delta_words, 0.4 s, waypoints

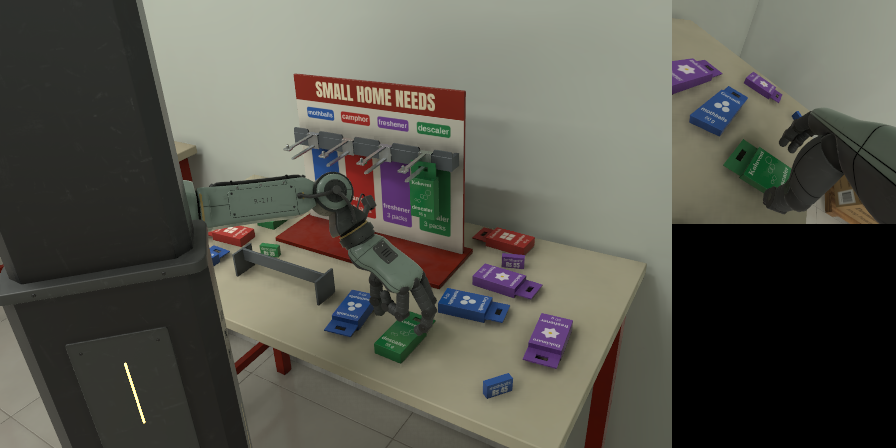R 58 696 923, 0 100 0, 79 0 -61, 72, tips 20 11 149, 31 101 150, 8 102 150, -13 48 79. Base. Camera 1522, -4 47 88, 100 9 0

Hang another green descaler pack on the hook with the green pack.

R right 1 down 44 near 3 ccw 1 open 1t500500500i500499500m500499500r500500500 B500500500
